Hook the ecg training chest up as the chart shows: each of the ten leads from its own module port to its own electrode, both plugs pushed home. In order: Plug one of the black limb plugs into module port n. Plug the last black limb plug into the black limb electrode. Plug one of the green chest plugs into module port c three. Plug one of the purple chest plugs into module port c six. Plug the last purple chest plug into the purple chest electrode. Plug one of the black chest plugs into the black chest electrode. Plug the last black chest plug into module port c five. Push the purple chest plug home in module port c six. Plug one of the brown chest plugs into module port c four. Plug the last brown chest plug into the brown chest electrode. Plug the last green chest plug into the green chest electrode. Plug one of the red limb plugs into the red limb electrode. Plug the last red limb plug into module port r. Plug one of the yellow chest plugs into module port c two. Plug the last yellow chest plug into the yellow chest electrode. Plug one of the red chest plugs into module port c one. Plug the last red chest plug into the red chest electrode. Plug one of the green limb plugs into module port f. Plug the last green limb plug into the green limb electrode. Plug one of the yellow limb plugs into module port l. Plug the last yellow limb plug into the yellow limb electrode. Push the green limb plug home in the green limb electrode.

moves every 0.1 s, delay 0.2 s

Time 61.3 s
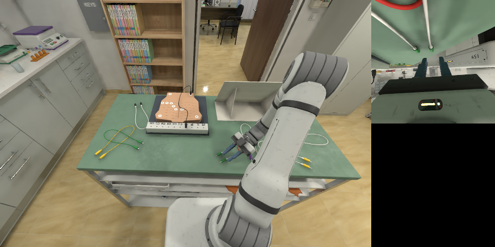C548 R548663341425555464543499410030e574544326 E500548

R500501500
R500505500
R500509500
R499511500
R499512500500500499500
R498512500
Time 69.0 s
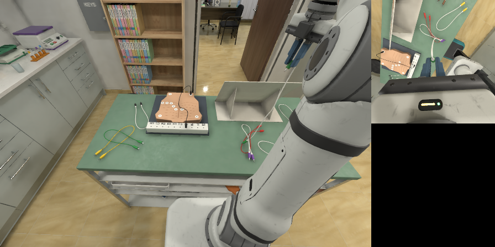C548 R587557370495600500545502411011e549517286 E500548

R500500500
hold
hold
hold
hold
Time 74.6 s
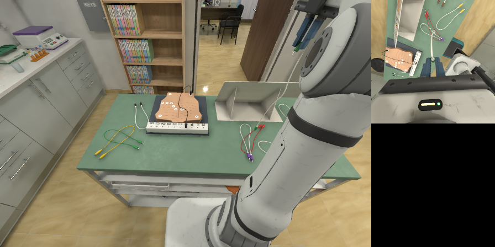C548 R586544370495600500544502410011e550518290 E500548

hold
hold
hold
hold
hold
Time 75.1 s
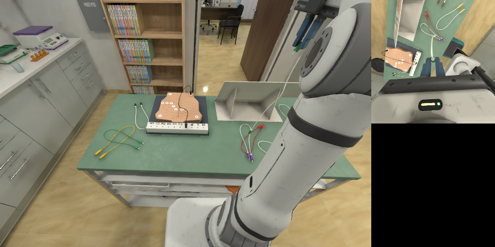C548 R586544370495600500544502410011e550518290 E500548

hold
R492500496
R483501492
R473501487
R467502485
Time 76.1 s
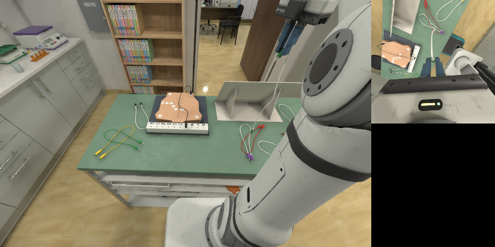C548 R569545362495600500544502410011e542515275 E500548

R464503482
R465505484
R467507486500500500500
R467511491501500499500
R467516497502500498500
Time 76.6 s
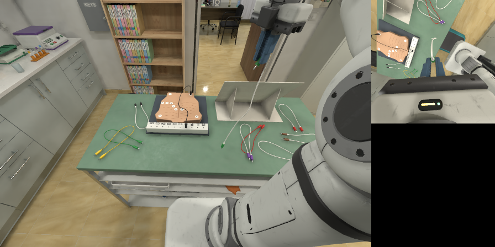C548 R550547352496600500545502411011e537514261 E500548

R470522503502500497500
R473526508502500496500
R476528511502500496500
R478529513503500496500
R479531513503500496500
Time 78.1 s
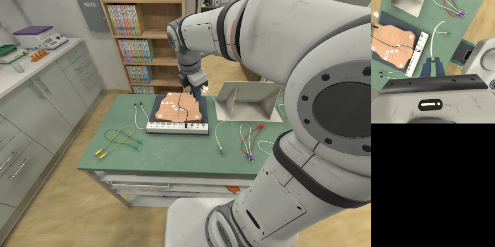C548 R510589365520597513545502411011e534514271 E500548

R478531512503499495500
R479530512503499495500
R481529512504500495500
R480529513504500495500
R479530513503500494500
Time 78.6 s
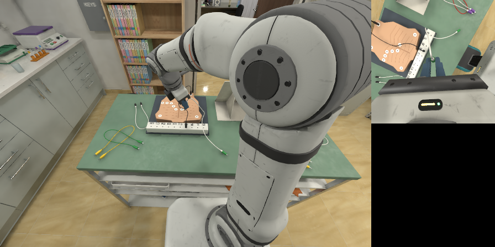C548 R499606372530594518546502411011e525517284 E500548

R479530514503500494500
R481530514503500495500
R481528513503499495500
R481528513503499495500
R481529514503500496500
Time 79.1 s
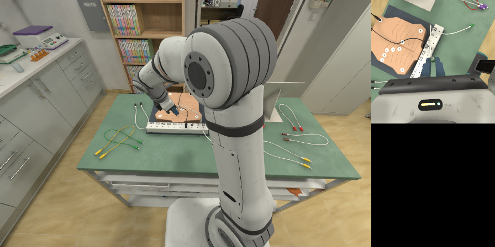C548 R488622379540589523546502411011e512523298 E500548

R483530515503500496500
R483532513502500497500
R484533511502500498500
R488531509
R492527507500499499500
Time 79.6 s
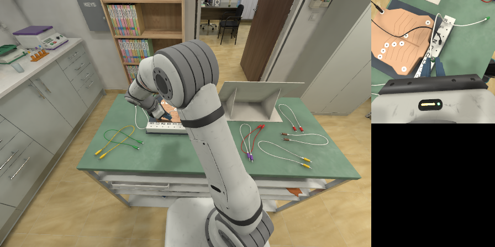C548 R478638387547584527546502411011e499534310 E500548

R496521505
R498516502
R500508500
hold
hold
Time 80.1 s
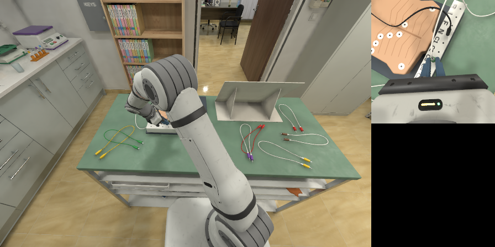C548 R474652390548583528547502412011e492543317 E500548

R500500500
hold
R501501500
R502501499
R502502499
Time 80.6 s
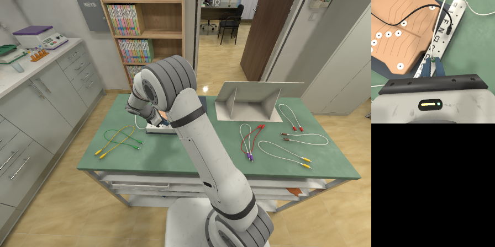C548 R474653390548583528547502412011e491543317 E500548

R501503499
R500503500
R500503501
R500503501
R501503500
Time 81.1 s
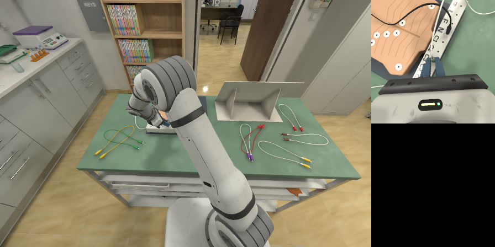C548 R475654390548583528547502412011e491543318 E500548

R502503499
R502504499
R502505499
hold
hold
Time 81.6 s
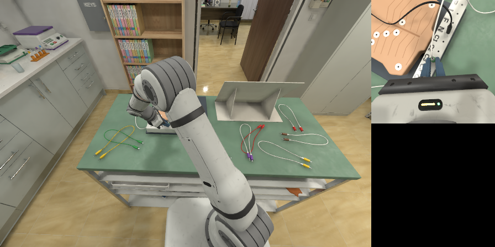C548 R475655390547583528547503412011e491544318 E500548

hold
R502503500
R502505500
R502506500
R502507500
R502508499
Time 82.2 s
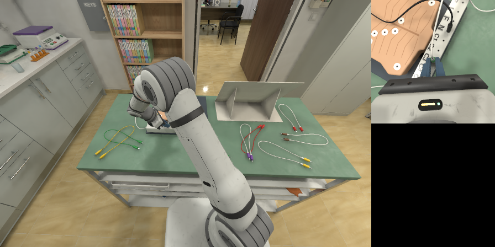C548 R475656390547583528547503412011e491544319 E500548

R502510499
R502510499
R501510499
hold
hold
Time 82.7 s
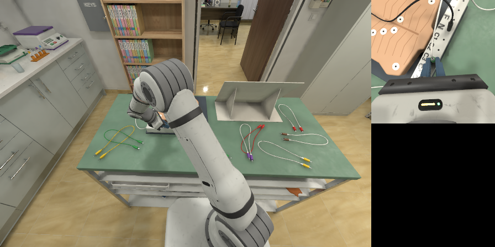C548 R475658390548583529547503412011e490546320 E500548

hold
R502507499
R502505499
R502502499
R503500499
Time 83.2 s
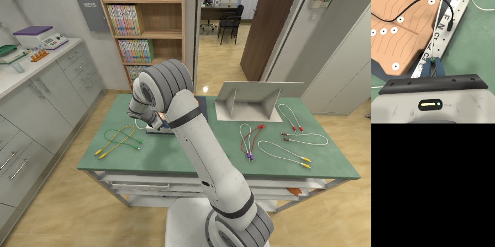C548 R475658390548583529547503412011e490546320 E500548

R503499499
hold
hold
R502499499500501499515
hold
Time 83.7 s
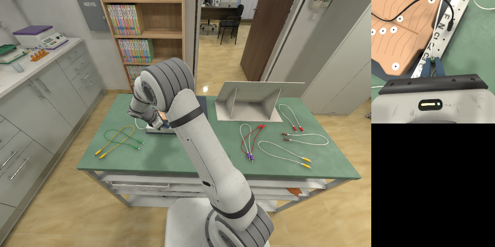C548 R475658390547584528547503412011e491545319 E500548

hold
R500500500500500500500
R498497499
R495490497
R491484495
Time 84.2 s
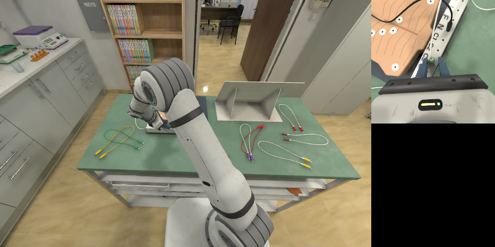C548 R475658390548583528547503412026e490545319 E500548

R489482494
R491483495
R494487496
R496492497
hold
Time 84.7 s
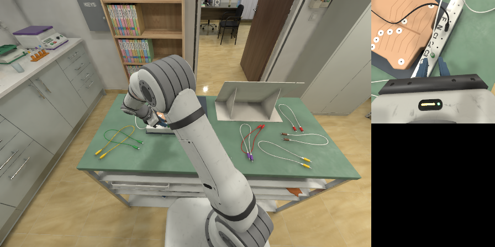C548 R471649388548583528547503412026e491542315 E500548

hold
hold
R501494494498498501484
R504486487495497503500
R509475479492495504500
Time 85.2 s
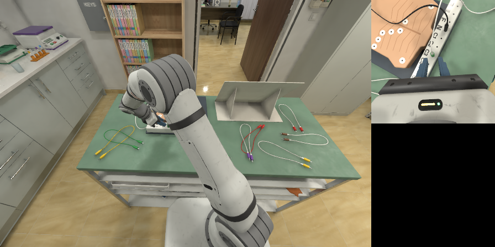C548 R470648387548583528547503412026e491541314 E500548

R515469474490493506500
R525473473488492507500
R535482476487491507500
R541493483487491507500
R543500489487491508500
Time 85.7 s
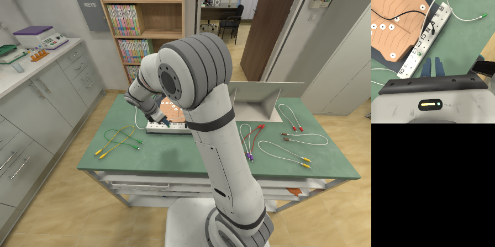C548 R478636375536592518558493419010e503529304 E500548

R546503492486491507500
R548503494486491507500
R549504495487491507500
R551503497488491507500
R550504496487491507500
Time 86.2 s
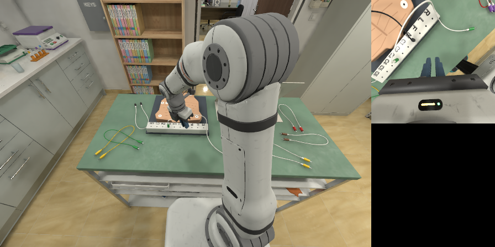C548 R502636368521598499572484433010e520522299 E500548

R548504495487491507500
R548504494487490507500
R549503494487490507500
R551504495487491507500
R551506495487491506500
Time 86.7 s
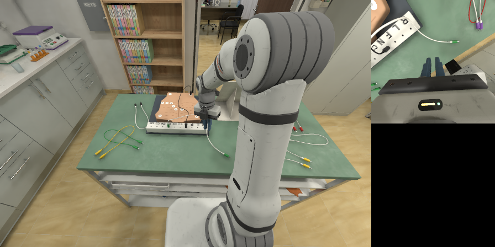C548 R528639365508597479585482451010e532522302 E500548

R549507494487490506500
R547506495487490507500
R547506495487490507500
R548508494487491506500
R547513495487491506500
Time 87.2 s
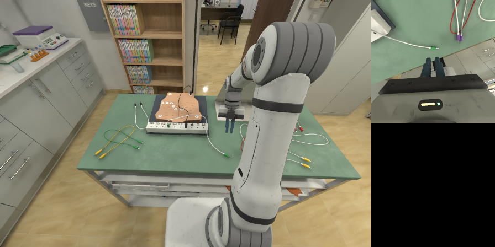C548 R552641362501591459594485468010e544527313 E500548

R544519497487490507500
R539527500487491507500
R533531503488492506500
R526532503490492505500
R521530501492493504500
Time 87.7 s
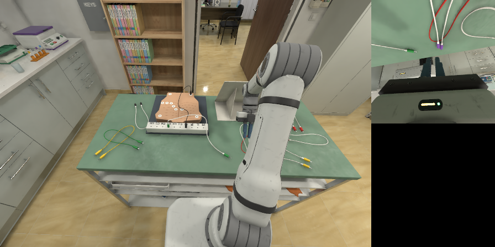C548 R577651359498577436599494489010e558540328 E500548

R516524500494495502500
R511517500496497501500
R505508500
hold
hold
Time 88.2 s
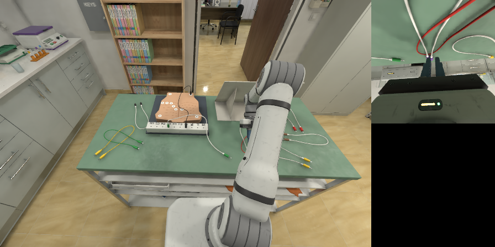C548 R586664359500568427600499499010e566555340 E500548

hold
R500505497500501501500
R500510494500502501500
R500512494
R500510496501502500500
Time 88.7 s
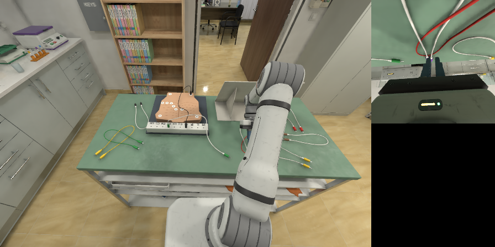C548 R586665359499569427600499498010e567556340 E500548

R500508498
R501507499
R501506499
R501504500
R504502500
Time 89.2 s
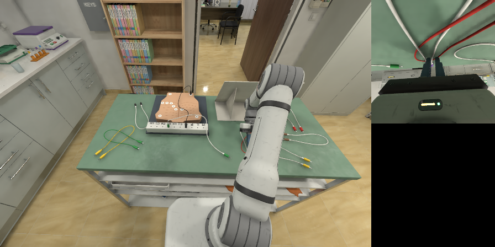C548 R586670357497569428600500496010e568558341 E500548

R507501500
R510501500
R512501499
R513501500
R514501500
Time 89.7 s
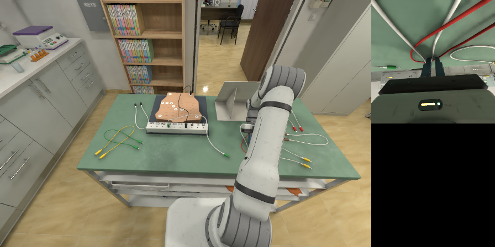C548 R590671357497569428600500496010e570559341 E500548

R512501500
R510500500
R506497500
R503493500
R500488500
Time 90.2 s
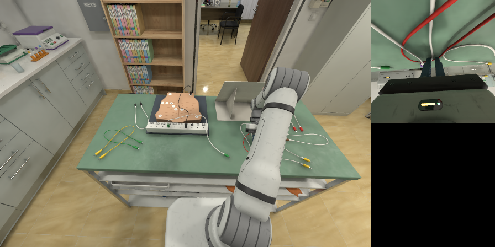C548 R595671357497569428600500495010e573560341 E500548

R499486500
R500490500
hold
hold
hold
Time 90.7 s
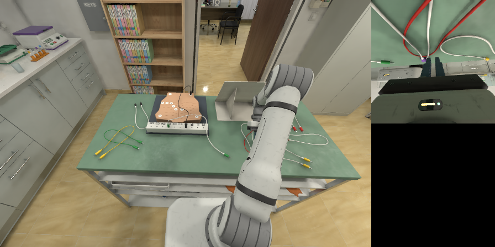C548 R596666357497569428600500496010e572557339 E500548

R489500491496501500514
R479500483493502500500
R476499481492502500500
R476499482492502500500
R476499482492502501500
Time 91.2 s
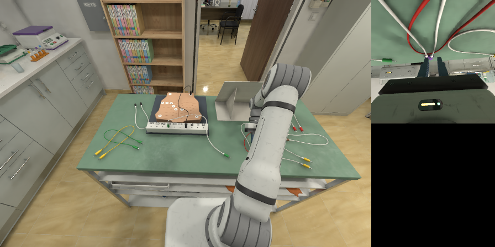C548 R590666353496564424600499494024e571557339 E500548

R477499482493502501500
R486499489495501500500
hold
R500500500
hold
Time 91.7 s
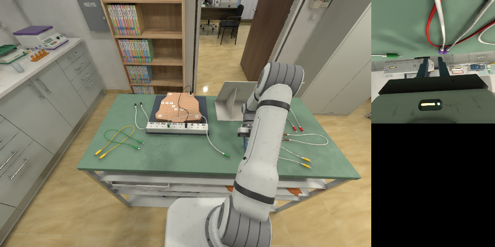C548 R580665345494555417600499492024e567556341 E500548

R501500499
R505501499
R510502499
R513502499501500500500
R512502499
R507501499
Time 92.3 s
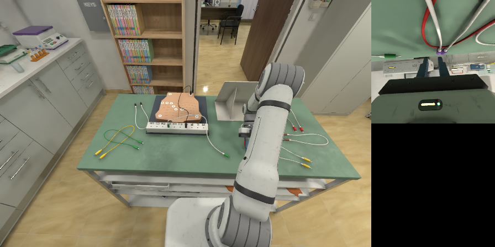C548 R581665345494555417600499492024e568557341 E500548

R503500500
hold
R500500500
R500500501500500500486
R501501510500502500500
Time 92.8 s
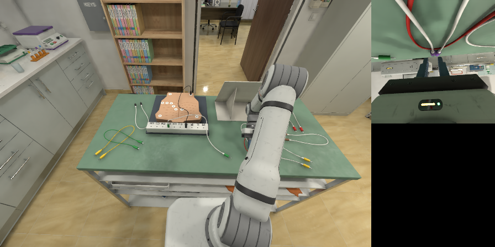C548 R586666344493556417600499491024e570558340 E500548

R502502519500503500500
R503502520499504500500
R502502516
R502503508500502500500
R501503502
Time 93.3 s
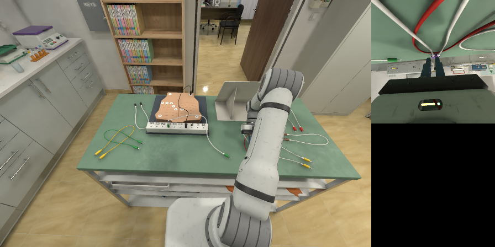C548 R586667352490555417599499487010e571562343 E500548

R500502499
hold
hold
hold
R500502501
R499505502
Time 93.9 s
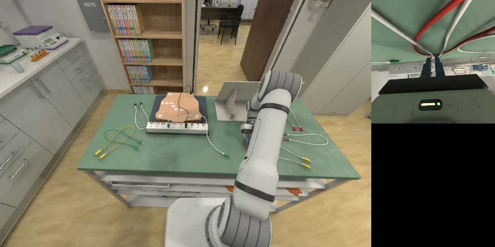C548 R587668353489555417599499486010e572564344 E500548

R499507502
R499506502
R500503501
R500501500
hold
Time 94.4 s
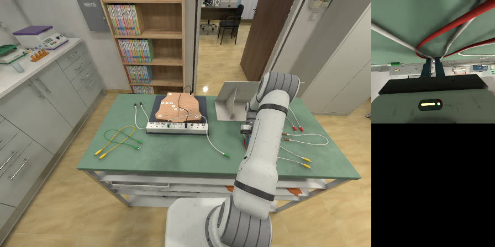C548 R586670354489555417599499486010e572566345 E500548

hold
R500500499500500501497
hold
hold
R500500500500500500497
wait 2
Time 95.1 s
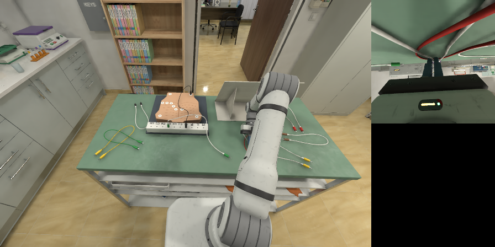C548 R586671354488555417599500486004e572566345 E500548

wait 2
R499498500501500500507
R498496500
R495494499
R491494499500500499507
R487496499
